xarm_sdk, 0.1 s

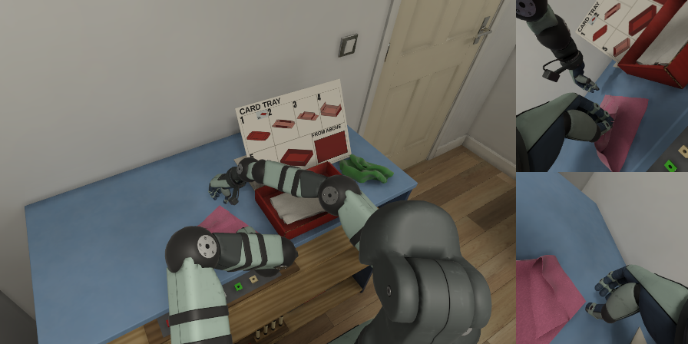R 704 -38 64, 4 2 -100, 83 55 5, 23, tips 13 22 105, 18 57 105, 3 57 105, -11 58 102. L 509 -40 61, 29 -1 -96, -96 4 -29, 0, tips 14 -39 102, 20 -43 105, 3 -45 104, -11 -40 102. Base. Camera 8 190 911, 63 -33 -71, -46 -89 0
right.set_servo_cartesian([704.2, -38.2, 64.1, 177.4, 0.1, 123.3])
right.set_gripper_position(241)
right.move_thumb(12.7, 21.6, 104.5)
right.move_index(17.6, 57.0, 105.1)
right.move_middle(3.2, 57.1, 105.3)
right.move_ring(-10.6, 57.7, 102.2)
left.set_servo_cartesian([508.7, -39.8, 60.6, -162.9, 0.1, -92.2])
left.set_gripper_position(0)
left.move_thumb(14.0, -39.4, 102.1)
left.move_index(19.7, -42.9, 104.9)
left.move_middle(3.3, -45.4, 104.2)
left.move_ring(-10.8, -40.0, 102.4)
base.move(0.0, 0.0, 0.0)

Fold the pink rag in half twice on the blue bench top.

right.set_servo_cartesian([696.4, -45.5, 67.9, 178.4, 0.3, 130.6])
right.set_gripper_position(222)
right.move_thumb(12.7, 22.6, 104.5)
right.move_index(17.6, 56.9, 105.1)
right.move_middle(3.2, 56.1, 105.3)
right.move_ring(-10.6, 56.7, 102.2)
left.set_servo_cartesian([509.4, -39.9, 60.8, -162.9, 0.1, -92.2])
left.move_thumb(15.2, -51.9, 96.2)
left.move_index(17.0, -33.1, 100.9)
left.move_middle(3.9, -42.9, 102.6)
left.move_ring(-10.8, -40.3, 102.3)
base.move(-0.2, 0.1, 0.0)
